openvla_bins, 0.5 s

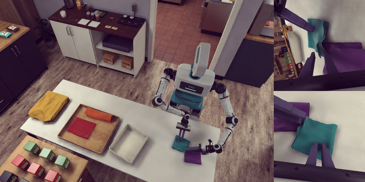R 416 469 1819, -15 94 31, -96 -22 19, 13. L 470 542 1735, -83 21 52, 52 62 58, 30. Base. Camera 1721, -1 -64 -77

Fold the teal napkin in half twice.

128 128 128 128 128 128 26 123 128 131 128 128 128 61 128 128 128
